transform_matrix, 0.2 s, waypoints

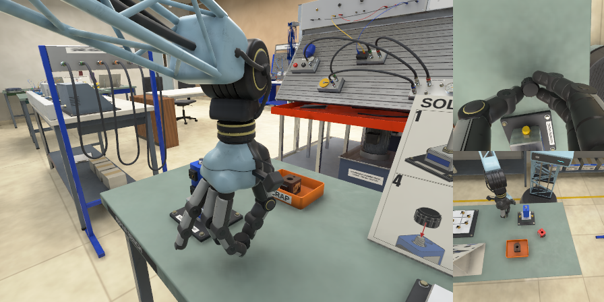R 722 -140 850, 0 0 -100, -100 -9 0, 18, tips 0 -19 175, 30 15 177, 0 22 178, -30 100 174. Camera 574 -483 1135, 34 88 -33, 93 -37 -4
matrix: 0.088 -0.996 0.002 0.722 -0.996 -0.088 0.001 -0.140 0.000 -0.002 -1.000 0.850; gripper: 0.018; thumb: 0.000 -0.019 0.175; index: 0.030 0.015 0.177; middle: 0.000 0.022 0.178; ring: -0.030 0.100 0.174

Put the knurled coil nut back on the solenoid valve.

matrix: 0.087 -0.996 -0.011 0.723 -0.996 -0.087 0.002 -0.140 -0.003 0.011 -1.000 0.885; gripper: 0.003; thumb: 0.000 0.000 0.166; index: 0.030 -0.001 0.171; middle: 0.000 0.004 0.172; ring: -0.030 0.098 0.175
